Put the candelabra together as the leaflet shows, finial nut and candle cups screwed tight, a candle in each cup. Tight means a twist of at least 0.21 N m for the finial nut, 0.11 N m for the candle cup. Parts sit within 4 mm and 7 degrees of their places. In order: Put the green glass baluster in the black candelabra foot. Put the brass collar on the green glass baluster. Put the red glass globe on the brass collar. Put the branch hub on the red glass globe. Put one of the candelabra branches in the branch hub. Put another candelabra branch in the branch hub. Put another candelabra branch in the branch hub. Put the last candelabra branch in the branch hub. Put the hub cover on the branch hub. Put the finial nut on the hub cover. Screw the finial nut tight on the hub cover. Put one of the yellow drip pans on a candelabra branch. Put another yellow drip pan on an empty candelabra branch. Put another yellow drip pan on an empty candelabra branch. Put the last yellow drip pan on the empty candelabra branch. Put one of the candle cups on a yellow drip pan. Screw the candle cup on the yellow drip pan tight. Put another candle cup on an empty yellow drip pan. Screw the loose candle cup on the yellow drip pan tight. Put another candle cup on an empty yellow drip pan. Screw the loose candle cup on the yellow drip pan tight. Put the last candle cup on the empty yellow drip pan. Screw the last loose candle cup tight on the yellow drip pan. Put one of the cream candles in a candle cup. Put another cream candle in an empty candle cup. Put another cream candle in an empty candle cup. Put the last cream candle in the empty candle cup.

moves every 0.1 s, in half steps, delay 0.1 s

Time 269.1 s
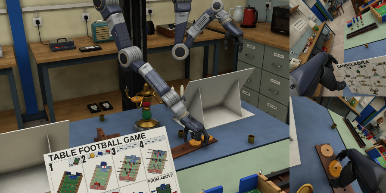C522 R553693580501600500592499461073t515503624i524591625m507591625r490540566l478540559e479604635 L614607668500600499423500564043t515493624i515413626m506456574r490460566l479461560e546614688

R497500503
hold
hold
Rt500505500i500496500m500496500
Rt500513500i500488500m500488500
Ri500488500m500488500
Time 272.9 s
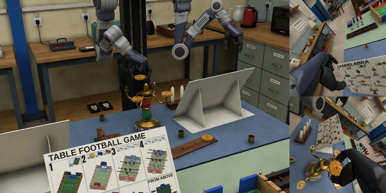C522 R491625623500600499600499494048t515515624i524579625m506579625r490542556l478542551e441611685 L613607668500600499423500564043t515493624i515413626m506456574r490460566l479461560e546614688

R439516554501484502500
R450522543501486502500
R465526531500488500500
R476526522502492499500
R487516511
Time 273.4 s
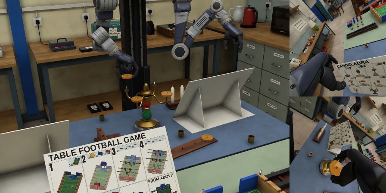C522 R473630638500600499599500511048t515515624i524579625m506579625r490542556l478542551e436602702 L613607668500600499423500564043t515493624i515413626m506456574r490460566l479461560e546614688

hold
hold
hold
R501520504
R504538505
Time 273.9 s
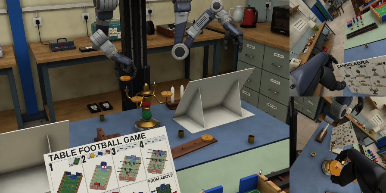C522 R472632639500600500599500512048t515515624i524579625m506579625r490542556l478542551e435601704 L613607668500600499423500564043t515493624i515413626m506456574r490460566l479461560e546614688

R501538504
R501530502
R501516502
hold
hold
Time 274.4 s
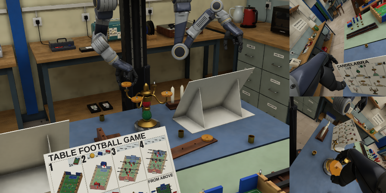C522 R473640639500600500599500512048t515515624i524579625m506579625r490542556l478542551e434599706 L613607668500600499423500564043t515493624i515413626m506456574r490460566l479461560e546614688

R499500503
R499504503
R498508501
R498510501
R500510500498498501500
R501510502
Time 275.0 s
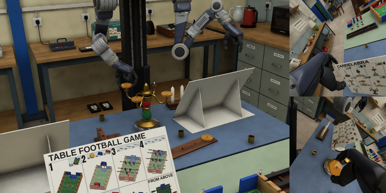C522 R472642639500600500599500512048t515515624i524579625m506579625r490542556l478542551e434599706 L613607668500600499423500564043t515493624i515413626m506456574r490460566l479461560e546614688

R501510502500500500500
R499512503
R498510501
R500510500
R500510500i497488499r500501500
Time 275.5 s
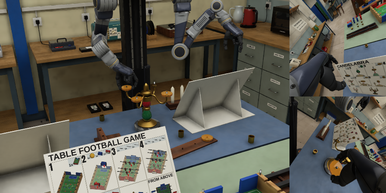C522 R473645639500600500599500513048t515515624i524579625m506579625r490542556l478542551e433599707 L613607668500600499423500564043t515493624i515413626m506456574r490460566l479461560e546614688

hold
hold
R498500501
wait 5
Rt501512498i499493499m501494499
Rt500501500i500499500m500499500
Rt500499500i500501500m500501500
Rt500498500i500503500m500503500
